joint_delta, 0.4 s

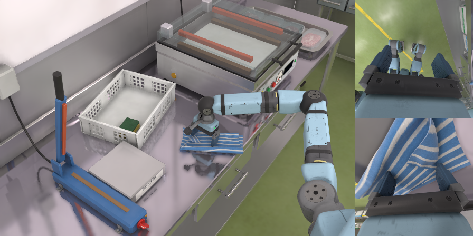R joints 66 113 -75 99 97 -80 -56, 304 -792 865, 1 -1 -100, 67 -74 2, 94. L joints 89 9 -64 86 87 -115 76, 575 -14 1031, 0 0 -100, 0 -100 0, 94. Torso joints 118. Camera 609 420 2071, -11 -74 -66, -99 15 1

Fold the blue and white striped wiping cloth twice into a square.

R500502518498503482503500
